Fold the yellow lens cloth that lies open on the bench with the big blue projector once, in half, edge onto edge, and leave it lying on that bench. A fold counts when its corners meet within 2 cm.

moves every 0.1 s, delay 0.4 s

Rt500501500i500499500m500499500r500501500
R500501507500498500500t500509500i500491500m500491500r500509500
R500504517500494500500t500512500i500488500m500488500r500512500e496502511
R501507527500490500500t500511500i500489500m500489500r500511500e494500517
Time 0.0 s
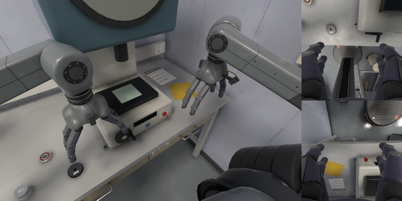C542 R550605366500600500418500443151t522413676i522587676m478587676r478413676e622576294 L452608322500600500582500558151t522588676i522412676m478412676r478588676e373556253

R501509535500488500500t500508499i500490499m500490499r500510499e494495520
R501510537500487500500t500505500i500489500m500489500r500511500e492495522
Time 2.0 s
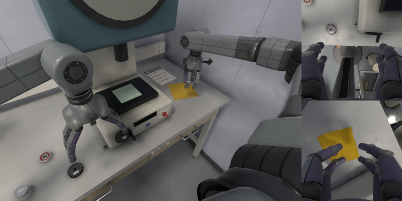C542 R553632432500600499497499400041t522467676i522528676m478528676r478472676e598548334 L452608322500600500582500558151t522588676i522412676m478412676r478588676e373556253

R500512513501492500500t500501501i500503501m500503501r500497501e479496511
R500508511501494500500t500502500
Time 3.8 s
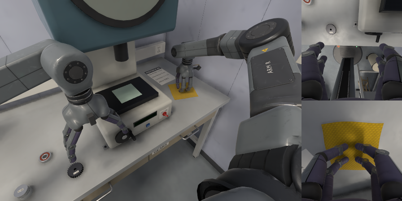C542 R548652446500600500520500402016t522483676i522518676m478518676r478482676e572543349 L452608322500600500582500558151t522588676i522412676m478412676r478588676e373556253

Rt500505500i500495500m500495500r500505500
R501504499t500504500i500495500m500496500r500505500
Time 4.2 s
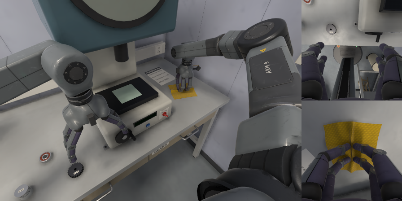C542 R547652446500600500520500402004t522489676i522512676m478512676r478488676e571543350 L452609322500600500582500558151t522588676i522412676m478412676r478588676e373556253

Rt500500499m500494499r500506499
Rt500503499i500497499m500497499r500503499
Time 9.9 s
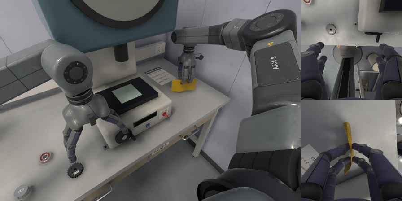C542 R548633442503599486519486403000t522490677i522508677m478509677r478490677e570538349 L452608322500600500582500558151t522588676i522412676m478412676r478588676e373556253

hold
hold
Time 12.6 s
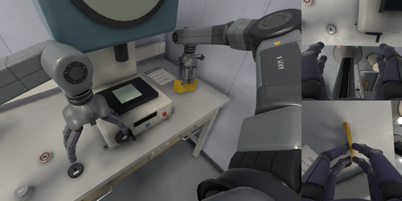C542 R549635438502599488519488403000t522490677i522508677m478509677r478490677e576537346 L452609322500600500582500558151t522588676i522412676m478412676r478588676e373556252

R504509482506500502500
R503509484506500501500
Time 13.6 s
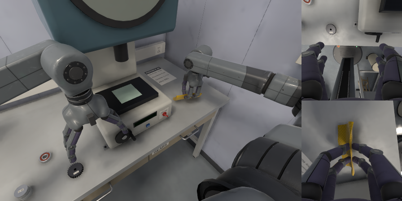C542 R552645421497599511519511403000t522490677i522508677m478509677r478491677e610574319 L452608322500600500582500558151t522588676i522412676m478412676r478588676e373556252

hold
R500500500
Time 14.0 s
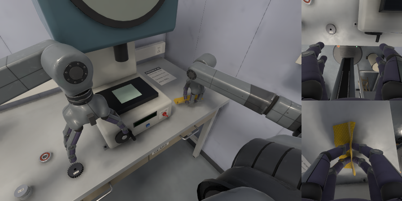C542 R554650415496598520519521404000t522490677i522508677m478509677r478491677e612587309 L452608322500600500582500557151t522588676i522412676m478412676r478588676e373556253

Rt500499498i500499497m500500498r500501498
R500500499t500480500i500520500m500520500r500480500
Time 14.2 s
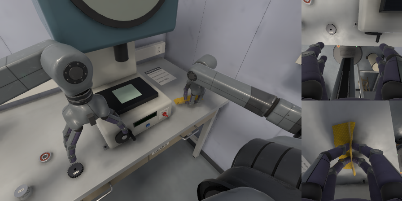C542 R554650415496598521519521404000t522490677i522508677m478509677r478491677e613587308 L452608322500600500582500558151t522588676i522412676m478412676r478588676e373556253

R500500498t500469499i500535499m500534499r500466499
R500500497i500534500m500533500r500467500
R500499496t500483499
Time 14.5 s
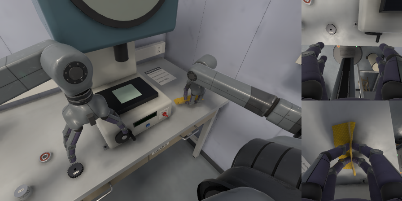C542 R554650414496598520519521404000t522490677i522508677m478509677r478491677e613587308 L452608322500600500582500558151t522588676i522412676m478412676r478588676e373556253

R501499495
R502497493i500505500m500505500
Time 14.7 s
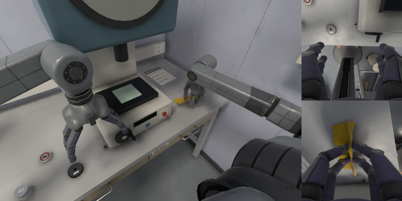C542 R554650414496598520519521404006t522486676i522511676m478512676r478488676e613587308 L452608322500600500582500558151t522588676i522412676m478412676r478588676e373556253

R502495491499500500500
R502490490497500499500i500501500m500501500
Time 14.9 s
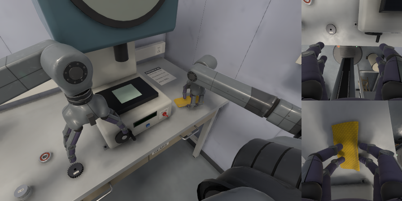C542 R554650414496598520519521404053t522463676i522535676m478536676r478464677e613588308 L452608322500600500582500558151t522588676i522412676m478412676r478588676e373556252

R501485491496500499500
R501478492495500499500m500499500
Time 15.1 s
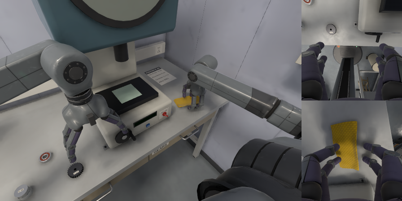C542 R554650413496598520519521404067t522457676i522543676m478543676r478456676e613588307 L452608322500600500582500558151t522588676i522412676m478412676r478588676e373556253

R501472493493500499500
R501465494492500498500
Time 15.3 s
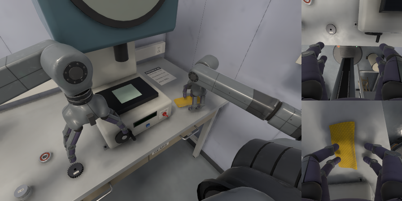C542 R554649411496598520519520404070t522456676i522545676m478545676r478455676e613590305 L452608322500600500582500558151t522588676i522412676m478412676r478588676e373556252

R501461496493500498500
R500461498494500499500
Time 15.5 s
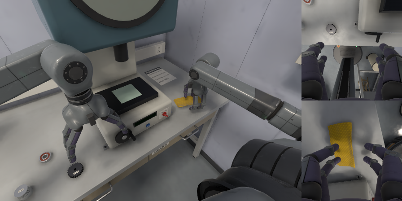C542 R555646409496598517519518403070t522456676i522545676m478546676r478455676e613589305 L452608322500600500582500558151t522588676i522412676m478412676r478588676e373556253

R500465498494500499500
R501473499495500499500
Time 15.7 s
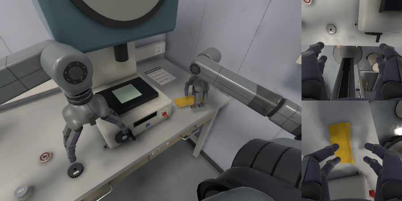C542 R555640407497599513519513403070t522456676i522545676m478545676r478455676e613588307 L452608322500600500582500558151t522588676i522412676m478412676r478588676e373556253

R500481499496500499500
R500490499
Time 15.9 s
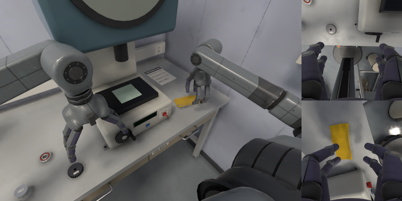C542 R555634406498600509520509402070t522456676i522545676m478545676r478455676e613585310 L452608322500600500582500558151t522588676i522412676m478412676r478588676e373556253

hold
R500500500
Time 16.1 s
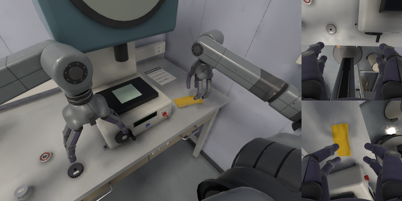C542 R555624405499600503520504402070t522456676i522545676m478545676r478455676e612582313 L452608322500600500582500558151t522588676i522412676m478412676r478588676e373556253

hold
hold
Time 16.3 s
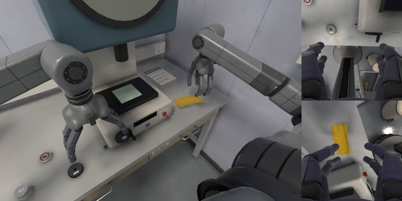C542 R556620405500600500520500402070t522456676i522545676m478545676r478455676e612579315 L452608322500600500582500558151t522588676i522412676m478412676r478588676e373556253

hold
hold
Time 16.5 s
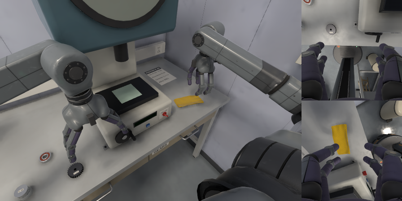C542 R556619405500600500520500402070t522456676i522545676m478545676r478455676e611578315 L452608322500600500582500558151t522588676i522412676m478412676r478588676e373556253

hold
hold
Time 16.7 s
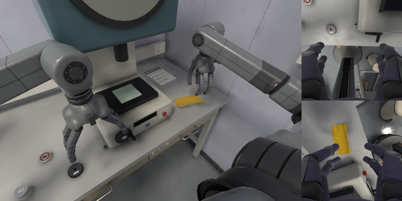C542 R556619405500600500520500402070t522456676i522545676m478545676r478455676e611578316 L452608322500600500582500558151t522588676i522412676m478412676r478588676e373556253

hold
hold
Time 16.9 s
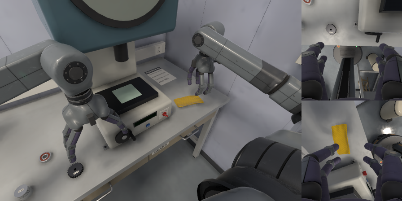C542 R556619405500600500520500402070t522456676i522545676m478545676r478455676e611578315 L452608322500600500582500558151t522588676i522412676m478412676r478588676e373556253

hold
hold
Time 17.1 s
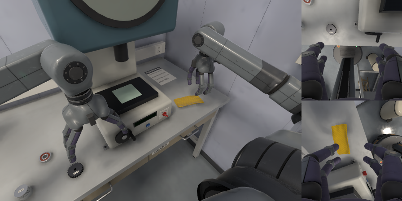C542 R556619405500600500520500402070t522456676i522545676m478545676r478455676e611578316 L452608322500600500582500558151t522588676i522412676m478412676r478588676e373556253

done
